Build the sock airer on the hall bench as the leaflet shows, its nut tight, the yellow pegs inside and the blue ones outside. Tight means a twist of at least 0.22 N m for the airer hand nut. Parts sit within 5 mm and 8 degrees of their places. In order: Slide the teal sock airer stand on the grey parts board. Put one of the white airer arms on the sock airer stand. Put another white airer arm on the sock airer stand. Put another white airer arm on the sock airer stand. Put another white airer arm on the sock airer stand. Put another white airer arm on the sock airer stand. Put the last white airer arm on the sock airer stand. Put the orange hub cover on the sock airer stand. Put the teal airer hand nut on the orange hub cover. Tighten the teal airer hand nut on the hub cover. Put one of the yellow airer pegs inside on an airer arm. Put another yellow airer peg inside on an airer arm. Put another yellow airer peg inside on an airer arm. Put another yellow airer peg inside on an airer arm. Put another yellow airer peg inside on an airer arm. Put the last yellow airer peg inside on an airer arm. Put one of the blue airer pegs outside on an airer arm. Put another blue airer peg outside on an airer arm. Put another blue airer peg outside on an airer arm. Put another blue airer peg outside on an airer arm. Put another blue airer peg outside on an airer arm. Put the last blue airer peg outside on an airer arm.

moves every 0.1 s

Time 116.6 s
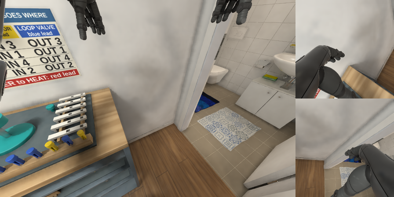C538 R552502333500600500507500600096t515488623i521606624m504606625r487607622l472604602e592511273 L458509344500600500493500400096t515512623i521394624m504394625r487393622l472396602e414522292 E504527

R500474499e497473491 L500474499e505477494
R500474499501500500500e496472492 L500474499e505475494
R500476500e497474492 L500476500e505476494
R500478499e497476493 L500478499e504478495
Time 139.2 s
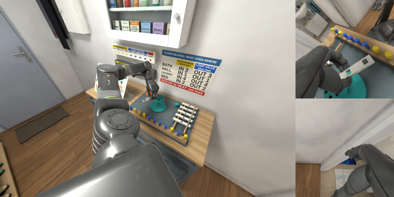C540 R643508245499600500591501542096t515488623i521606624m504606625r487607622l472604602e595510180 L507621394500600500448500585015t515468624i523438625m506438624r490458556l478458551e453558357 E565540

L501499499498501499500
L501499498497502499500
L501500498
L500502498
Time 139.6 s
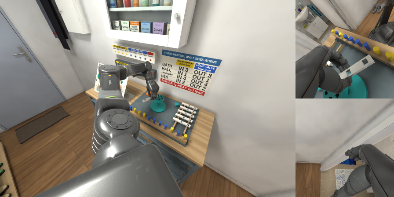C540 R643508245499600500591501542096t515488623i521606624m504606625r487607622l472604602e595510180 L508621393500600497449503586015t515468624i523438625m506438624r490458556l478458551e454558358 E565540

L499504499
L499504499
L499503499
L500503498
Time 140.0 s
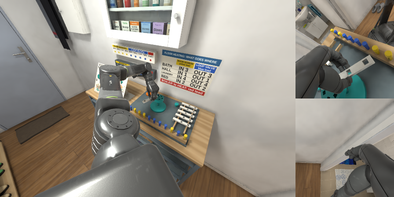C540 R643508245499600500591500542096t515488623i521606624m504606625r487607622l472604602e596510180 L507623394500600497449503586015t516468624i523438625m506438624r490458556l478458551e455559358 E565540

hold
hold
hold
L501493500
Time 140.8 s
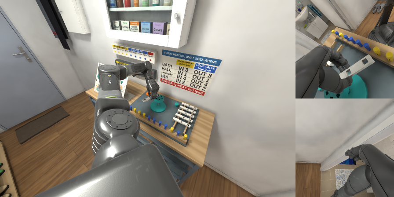C540 R643508245499600500591501542096t515488623i521606624m504606625r487607622l472604602e595510180 L508620393500600497449503586015t516468624i523438625m506438624r490458556l478458551e454558358 E565540

Lt500485495m500506498r500499500l500500499
hold
hold
hold
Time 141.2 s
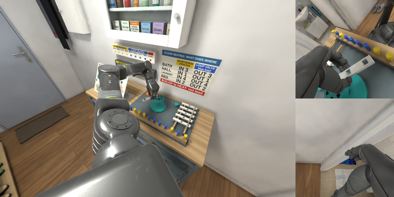C540 R643508245499600500591501542096t515488623i521606624m504606625r487607622l472604602e595510180 L508620393500600497449503586015t515468624i523438625m506438625r490457556l478458551e454558358 E565540

hold
hold
L499498498
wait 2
L499499499
hold
L499499499500499499500
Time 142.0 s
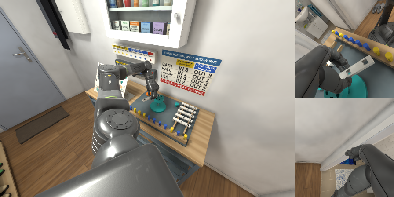C540 R643508245499600500591501542096t515488623i521606624m504606625r487607622l472604602e595510180 L507620393500600497449503586015t515468624i523438625m506438625r490457556l478458551e454558358 E565540

L500498498500498499500
L499499498500498499500
L499502498
L499504499500499499500
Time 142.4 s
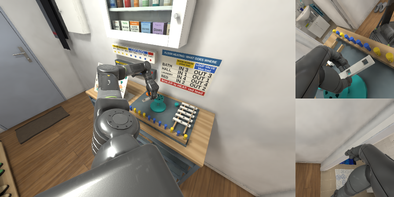C540 R643508245499600500591501542096t515488623i521606624m504606625r487607622l472604602e595510180 L507621393502600497447503585015t515468624i523438625m506438625r490457556l478458551e453558357 E565540

L500505499
L500505499
L500505498
L500504498
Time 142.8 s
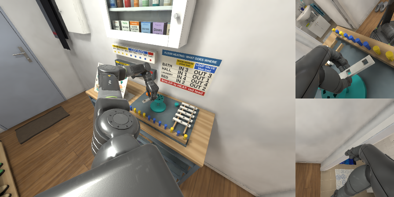C540 R643508245499600500591501542096t515488623i521606624m504606625r487607622l472604602e595510180 L507623393502600497447504585015t515468624i523438625m506438625r490457556l478458551e453558357 E565540

L500502498
hold
hold
L499499499
L499500499t502485495i500508497m499507497
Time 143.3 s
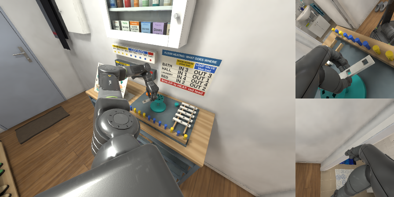C540 R643508245499600500591501542096t515488623i521606624m504606625r487607622l472604602e595510180 L507624393502600497447504585015t515468624i523438625m506438625r490457556l478458551e454558357 E565540

L500502499
L500504499
L500505499
L500505499
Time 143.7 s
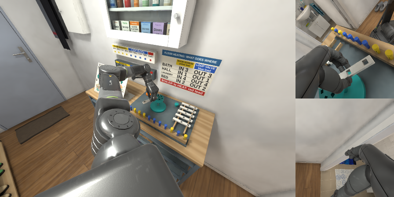C540 R643508245499600500591501542096t515488623i521606624m504606625r487607622l472604602e595510180 L507626393502600497447504585015t515468624i524438625m506438625r490457556l478458551e454559358 E565540

L500504498t502489497i499506499m500505498
Lt501496499i500502499m500502499
Lt500501500i500499500m500499500
L499499499m500499500
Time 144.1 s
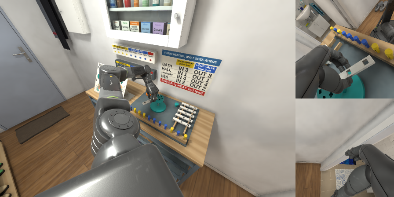C540 R643508245499600500591501542096t515488623i521606624m504606625r487607622l472604602e595510180 L507627393502600497447504585017t515469624i525437625m506437625r490457556l478458551e455559358 E565540

Lt500502500i500498500m500498500
Lt500502500i500498500m500497500
Lt500506500i500494500m500494500r500501501l500501501
Lr500502504
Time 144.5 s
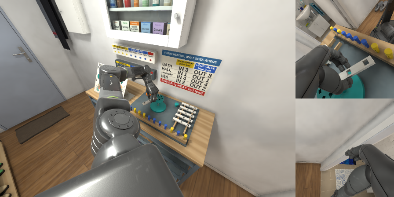C540 R643508245499600500591501542096t515488623i521606624m504606625r487607622l472604602e595510180 L507627393502600497447504585023t515472624i525434625m506434625r490457556l478459551e455559358 E565540

Li499496500r500501504l500501504
Li499498500r500501507
L500497498l501501506
L502491498500501500500r500501505l501500503
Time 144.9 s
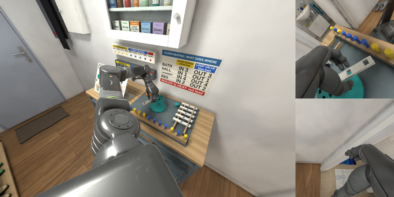C540 R643508245499600500591501542096t515488623i521606624m504606625r487607622l472604602e595510180 L507627393502600497447504585031t515476624i524430625m506430625r490459563l478460555e455559358 E565540

L505485495500504500500r500500502l500500503
L518481487501511500500r500500502l500500502
L532482477501520500500r500500501
L549487468501529500500
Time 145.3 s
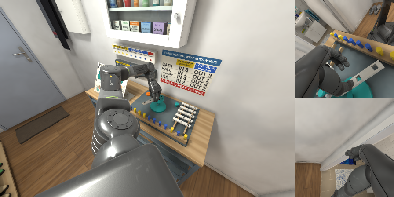C540 R643508245500600500591500542096t515488623i521606624m504606625r487607622l472604602e596510180 L514622389502600497459503591031t515476624i524430625m506430625r490460566l478460559e457559358 E565540

L559494461501536500500e547508511
L565501457502540500500
L567508456502541500500
L566524456501541500500l501501501
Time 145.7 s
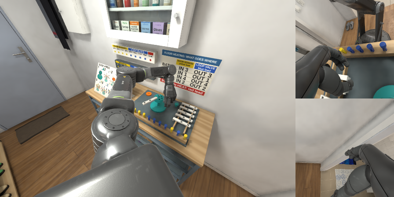C540 R643508245499600500591501542096t515488623i521606624m504606625r487607622l472604602e595509180 L537622374501600499508501600031t515476624i524430625m506430625r490460566l478460559e477563362 E565540

L562539458501539501500
L552547464501533501500
L540543472501525500500
L523528483501515499500
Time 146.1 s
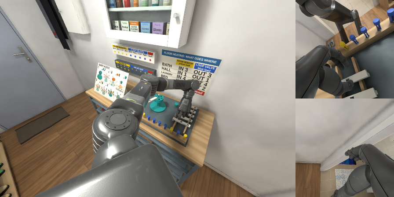C540 R643508245499600500591501542096t515488623i521606624m504606625r487607622l472604602e594509180 L557638361499600499550501586031t515476624i524430625m506430625r490460566l479461560e503572357 E565540

L510513491501507499500
L502503497
hold
L499499500500500500500
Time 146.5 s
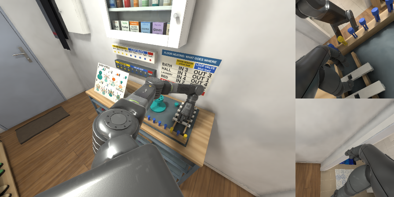C540 R643508245500600500591500542096t515488623i521606624m504606625r487607622l472604602e595509180 L560641359500600500556500583031t515476624i524430625m506430625r490460566l479461560e507574356 E565540

hold
hold
L500502498
L500506497e502500498
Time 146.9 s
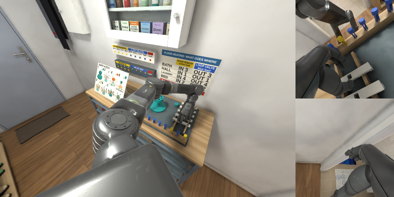C540 R643508245499600500591501542096t515488623i521606624m504606625r487607622l472604602e595509180 L560642359500600500556500583031t515476624i524430625m506430625r490460566l479461560e508574356 E565540

L499513497e504504497
L499516498500501500500e506505496
L499516498
L500511499t500498500i500502500m501502500
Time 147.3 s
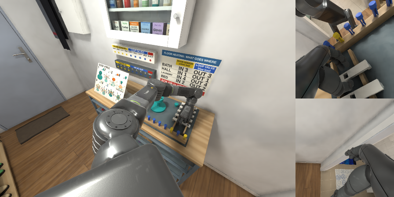C540 R643508245499600500591501542096t515488623i521606624m504606625r487607622l472604602e595510180 L560648358500600500557501582031t515476624i524430625m506430625r490460566l479461560e509576354 E565540

L500505499t500496500i500504500m501504500
L500501499
Lt500496500i500504500m500504500
Lt500497500i500504500m500504500
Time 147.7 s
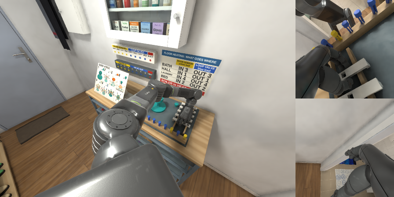C540 R643508245499600500591501542096t515488623i521606624m504606625r487607622l472604602e595510180 L560650358500600500557500582023t515472624i524434625m507434625r490460566l479461560e510577354 E565540

Lt500497500i500504500m500504500
Lt500497500i500504500m500504500
Lt500496500i500504500m500504500
L499498499t499500500i500499500m499500500
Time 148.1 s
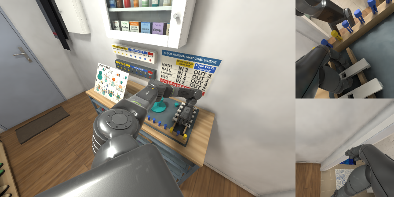C540 R643508245499600500591501542096t515488623i521606624m504606625r487607622l472604602e595510180 L560650358500600500557500582017t515470625i524438626m507438625r490460566l479461560e510577354 E565540

L499493500500499500500t500493498i499502499m499502499r500500499l500499499
L497486502500497500500t501487496i499505498m499505497r500500497l500500497
L493468510500489500500t502483495i499508498m500508497l501500497
L487452519500480500500t501485495r500500497l501500497
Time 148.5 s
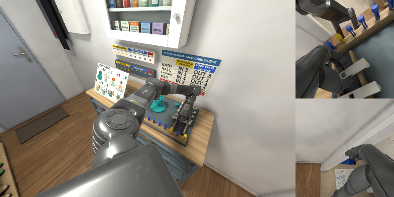C540 R643508245499600500591501542096t515488623i521606624m504606625r487607622l472604602e595510180 L559642361499600500549500587015t515468624i524438625m506438625r490460563l479461557e507575356 E565540

L481439530500470500500t501485495i499509497m500508497r500500497l501499497
L477434537500463500500e458472513
L474436541500458500500r500500497l500500498e457472511
L474442542500456500500r500500497l500500498
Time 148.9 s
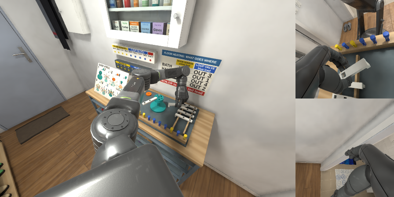C540 R643508245499600500591501542096t515488623i521606624m504606625r487607622l472604602e595509180 L550618376500600500501500600015t515469624i524439625m506438625r490460560l479460554e492565361 E565540

L474459542500456500500
L475476542500457500500i499507498r500499497l500499498
L475490543500457500500
L474496543500457500500
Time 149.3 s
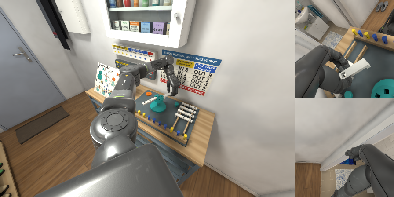C540 R643508245499600500591501542096t515488623i521606624m504606625r487607622l472604602e595509180 L541610392500600499446501584015t515468624i524438625m506438625r490459557l479459552e479561362 E565540

L474498543501457500500
L473499542501456500500r499499499l500499499
L474498542501456500500
L474499542501457500500
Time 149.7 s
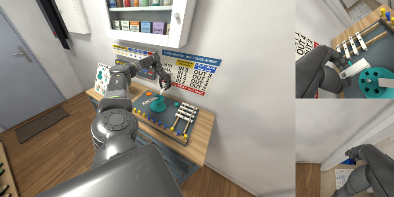C540 R643508245499600500591501542096t515488623i521606624m504606625r487607622l472604602e595509180 L532610409500600499409500541015t515468624i524438625m506438625r490458556l478458551e467560361 E565540

L476504539501461500500r500498499
L479511534501465500500
L485522524501475500500
L491529513501485500500
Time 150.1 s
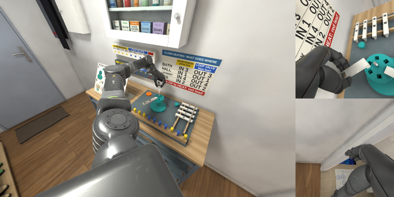C540 R643508245499600500591501542096t515488623i521606624m504606625r487607622l472604602e595509180 L525616422500600500400500501015t515468624i524438625m506438625r490457556l478458551e461560360 E565540

L496525505
L499513500500498500500
L500503498
L500499498501500500500
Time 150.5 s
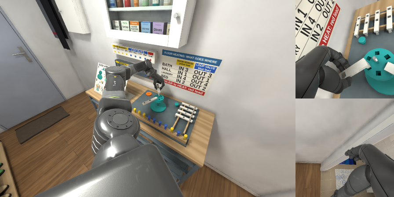C540 R643508245499600500591501542096t515488623i521606624m504606625r487607622l472604602e595509180 L524621423500600499400500497015t515468624i524438625m506438625r490457556l478458551e461561359 E565540

hold
hold
hold
L499499499
L499499499500500499500
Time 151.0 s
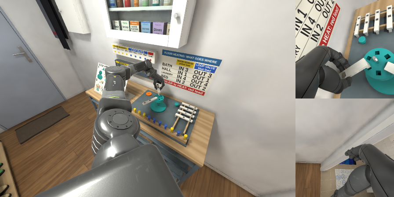C540 R643508245499600500591501542096t515488623i521606624m504606625r487607622l472604602e595509180 L524621423500600500400500497015t515468624i524438625m506438625r490457556l478458551e461561360 E565540

L498498500500500497500
L497498500500500497500
L497499500500500497500
L499502499
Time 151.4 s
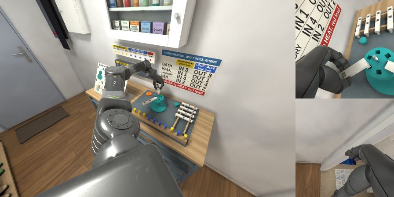C540 R643508245499600500591501542096t515488623i521606624m504606625r487607622l472604602e595509180 L523621423503600500400503497015t515468624i524438625m506438625r490457556l478458551e461561359 E565540

L500503499t502485496i498508498
L500505498
L500505498e503499502
L499505498
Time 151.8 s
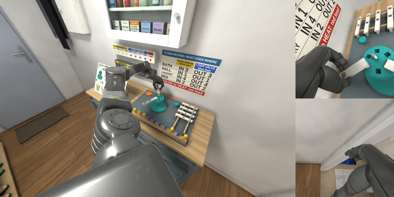C540 R643508245499600500591501542096t515488623i521606624m504606625r487607622l472604602e595509180 L523624423504600500400504497015t515469624i523438625m506438625r490457556l478458551e461561359 E565540

L500503499
hold
hold
hold
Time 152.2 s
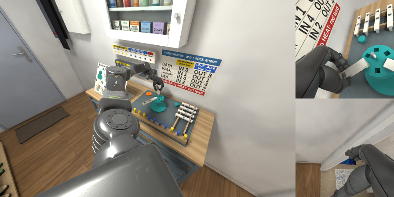C540 R643508245499600500591501542096t515488623i521606624m504606625r487607622l472604602e595509180 L524625423504600500400504497015t515469624i523439625m506438625r490457556l478458551e462561360 E565540

L500500498
L500502498502500501500
L500504498
L499505498503500501500
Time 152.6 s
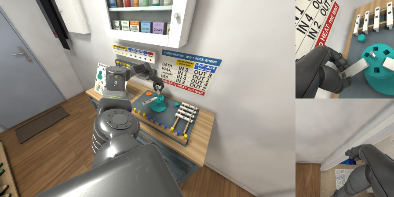C540 R643508245499600500591501542096t515488623i521606624m504606625r487607622l472604602e595509180 L524626423503600501400503497015t515469624i523439625m506438625r490457556l478458551e461561360 E565540

L499505498
L499503498t502488497i499506498m500506498
Lt500496499i500502499m500502499
Lt500501500i500499500m500499500
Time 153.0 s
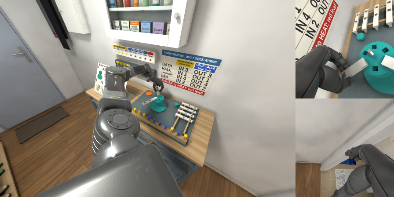C540 R643508245499600500591501542096t515488623i521606624m504606625r487607622l472604602e595509180 L523628423503600503400503497016t515469624i523438625m507438625r490457556l478458551e461561359 E565540

Lt500501500i500499500m500498500
Lt500502500i500498500m500498500
Lt500502500i500498500m500498500
Lt500506500i500494500m500495500r500501501l500501501
Li500494500m500494500r500501502
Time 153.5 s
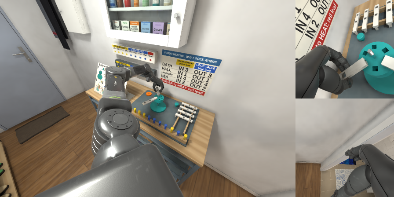C540 R643508245499600500591501542096t515488623i521606624m504606625r487607622l472604602e595509180 L523628423503600503400503497023t515473624i523435625m507435625r490457556l478459551e461561359 E565540

Lr500502506l501502505
Lr500501504l501501504
L500498498r500501507l501502504
L501492497500502500500r500501505l500500504
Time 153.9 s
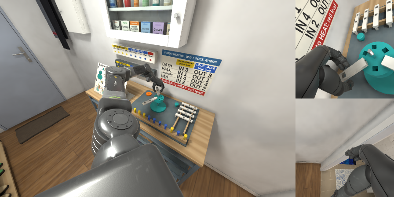C540 R643508245499600500591501542096t515488623i521606624m504606625r487607622l472604602e595509180 L523628423503600503400503497032t515476624i523430625m507430625r490459561l479461556e460561359 E565540

L504485494500506500500l500500504
L511479486500515500500
L518480477500525501500r500500501
L525486468501535501500
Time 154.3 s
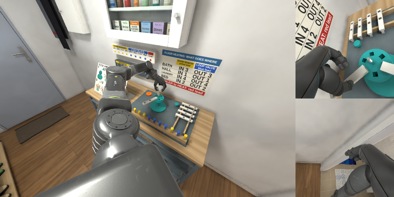C540 R643508245499600500591500542096t515488623i521606624m504606625r487607622l472604602e595509180 L527622419503600502401503515032t515477624i523430625m507430625r490460566l478461559e463561360 E565540

L528493464501540502500
L530497462500543502500
L531498462500544502500
L531499462500543501500e546502502
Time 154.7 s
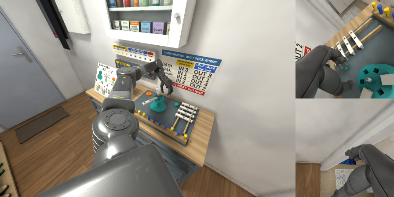C540 R643508245499600500591501542096t515488623i521606624m504606625r487607622l472604602e595509180 L538620405502600502424500565032t515477624i523430625m507430625r490460566l478461559e476563362 E565540

L530499461500543501500
L530498461500543502500
L530499460500544502500
L530500461500544501500
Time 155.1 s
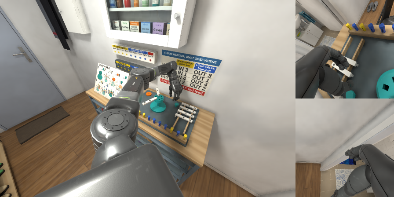C540 R643508245499600500591501542096t515488623i521606624m504606625r487607622l472604602e595510180 L550621391501600501472499596032t515477624i523430625m507430625r490460566l478461559e493564361 E565540

L530504462500543501500
L531517462500543501500
L529532462500542502500e553512481
L525544466499537501500
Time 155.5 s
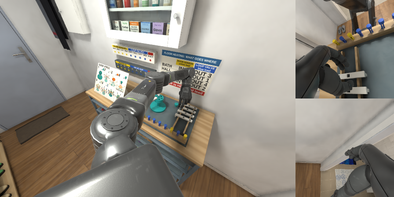C540 R643508245499600500591501542096t515488623i521606624m504606625r487607622l472604602e595510180 L561627377501600501528499596032t515477624i523430625m507430625r490460566l478461559e511567356 E565540

L521546473499530501500
L513535482500519500500
L506519490500510500500
L500506496
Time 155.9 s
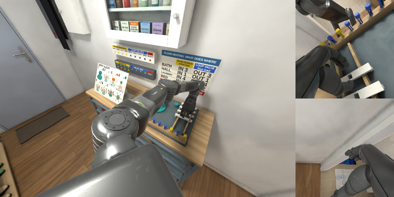C540 R643508245499600500591501542096t515488623i521606624m504606625r487607622l472604602e594509180 L567641369500600500555500584032t515477624i523430625m507430625r490460566l478461559e522574348 E565540

L499501498500501500500
hold
hold
hold
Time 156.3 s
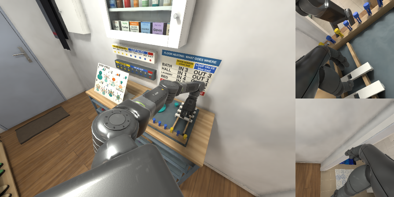C540 R643508245499600500591500542096t515488623i521606624m504606625r487607622l472604602e595509180 L567642369500600500556501583032t515477624i523430625m507430625r490460566l478461559e524574348 E565540

L499501498
L499506498
L499513497
L499517497
